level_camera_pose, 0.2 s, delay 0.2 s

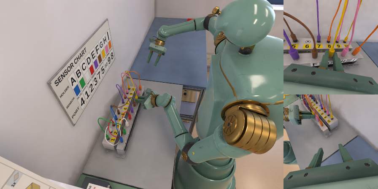R 38 678 955, -40 76 -51, -78 0 62, 50. L -59 757 695, -78 41 48, 52 0 85, 14. Base. Camera 836, -3 72 70, 100 5 0
R509669489460576449422500562050 L485689424422541548552500585014 B500500500

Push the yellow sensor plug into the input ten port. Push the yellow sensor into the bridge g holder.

R509670489460576449422500562050 L485689424422541548552500585000
